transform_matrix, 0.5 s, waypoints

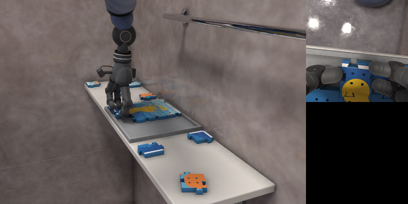R 660 -114 25, -10 4 -99, -5 100 4, 41, tips 0 -33 160, 15 26 159, -15 35 161. Base. Camera 393 -1073 403, 36 87 -33, 92 -38 0
matrix: -0.994 -0.054 -0.096 0.660 -0.058 0.998 0.038 -0.114 0.094 0.043 -0.995 0.025; gripper: 0.041; thumb: 0.000 -0.033 0.160; index: 0.015 0.026 0.159; middle: -0.015 0.035 0.161
base: 0.000 0.000 0.000

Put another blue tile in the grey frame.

matrix: -0.994 -0.051 -0.098 0.660 -0.055 0.998 0.039 -0.114 0.096 0.044 -0.994 0.030; gripper: 0.048; thumb: 0.000 -0.037 0.160; index: 0.015 0.030 0.159; middle: -0.015 0.039 0.167
